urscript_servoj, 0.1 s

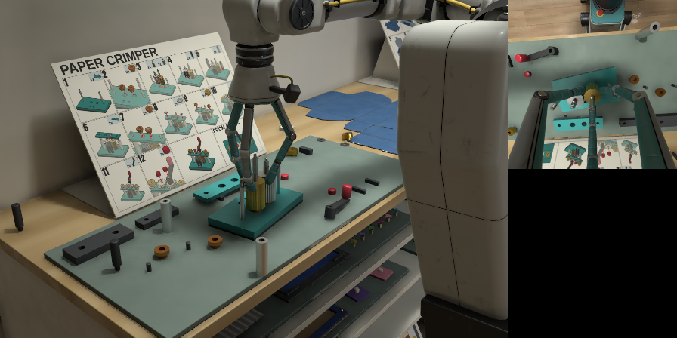R joints 98 46 -90 133 93 -90 28, 455 -114 85, 0 0 -100, 53 85 0, 32, tips 0 -22 200, 19 11 200, -20 12 200. Torso joints 301. Base. Camera -145 506 485, 64 -66 -40, -72 -69 -1
servoj([1.7035, 0.8116, -1.5744, 2.3175, 1.6214, -1.5742, 0.4881])
rq_move(208)
set_thumb([0.000, -0.022, 0.200])
set_index([0.019, 0.011, 0.200])
set_middle([-0.020, 0.012, 0.200])
set_torso([0.301])
set_base([0.000, 0.000, 0.0000])

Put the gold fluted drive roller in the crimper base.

servoj([1.7023, 0.8125, -1.5754, 2.3177, 1.6190, -1.5731, 0.4875])
rq_move(202)
set_thumb([0.000, -0.025, 0.199])
set_index([0.021, 0.012, 0.199])
set_middle([-0.022, 0.013, 0.199])
